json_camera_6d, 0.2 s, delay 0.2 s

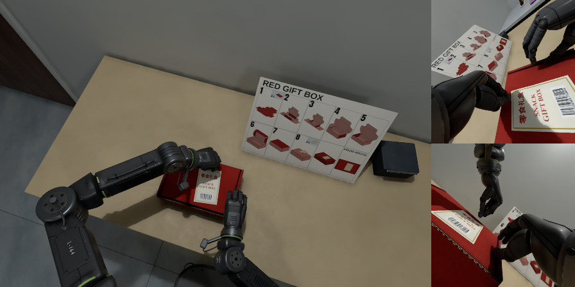R 50 173 940, 9 -32 94, 10 -94 -33, 15, tips 13 25 104, 18 53 105, 3 53 105, -10 54 102, -23 55 92. L -11 82 970, 10 36 93, -95 31 -2, 0, tips 11 -43 101, 18 -39 104, 3 -43 104, -11 -44 102, -24 -45 92. Base. Camera 1027, 0 -39 -92
{"right": {"position": [0.050, 0.173, 0.940], "rotation": [-0.991, -0.125, 0.049, 0.102, -0.937, -0.333], "gripper": 0.015, "thumb": [0.013, 0.025, 0.104], "index": [0.018, 0.053, 0.105], "middle": [0.003, 0.053, 0.105], "ring": [-0.010, 0.054, 0.102], "little": [-0.023, 0.055, 0.092]}, "left": {"position": [-0.011, 0.082, 0.970], "rotation": [0.297, 0.880, -0.369, -0.949, 0.314, -0.015], "gripper": 0.000, "thumb": [0.011, -0.043, 0.101], "index": [0.018, -0.039, 0.104], "middle": [0.003, -0.043, 0.104], "ring": [-0.011, -0.044, 0.102], "little": [-0.024, -0.045, 0.092]}, "base": [0.000, 0.000, 0.000]}

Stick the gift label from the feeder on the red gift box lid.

{"right": {"position": [0.049, 0.175, 0.942], "rotation": [-0.991, -0.123, 0.053, 0.100, -0.940, -0.327], "gripper": 0.039, "thumb": [0.010, 0.001, 0.105], "index": [0.018, 0.053, 0.105], "middle": [0.003, 0.053, 0.105], "ring": [-0.010, 0.053, 0.102], "little": [-0.024, 0.055, 0.092]}, "left": {"position": [-0.020, 0.113, 0.946], "rotation": [0.260, 0.887, -0.381, -0.936, 0.328, 0.125], "gripper": 0.024, "thumb": [0.013, -0.020, 0.104], "index": [0.018, -0.057, 0.105], "middle": [0.003, -0.058, 0.106], "ring": [-0.011, -0.058, 0.102], "little": [-0.023, -0.059, 0.091]}, "base": [0.000, 0.000, 0.000]}
